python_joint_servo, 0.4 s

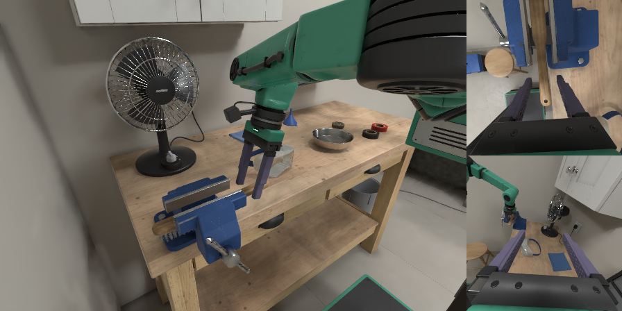R joints 40 48 -7 102 -60 76 -52, 428 -99 386, 20 96 -21, 97 -17 18, 80. L joints 43 116 -52 124 -94 79 106, 282 413 106, 0 29 -96, 100 -1 0, 52. Torso joints 730. Camera -70 666 414, 75 -46 -47, -53 -85 -3
right.servo_j([0.693, 0.840, -0.122, 1.785, -1.055, 1.332, -0.916])
right.gripper.move(0.080)
left.servo_j([0.756, 2.030, -0.913, 2.163, -1.644, 1.382, 1.849])
left.gripper.move(0.052)
torso.move(0.730)

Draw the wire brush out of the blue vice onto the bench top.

left.servo_j([0.734, 2.024, -0.961, 2.151, -1.683, 1.319, 1.852])
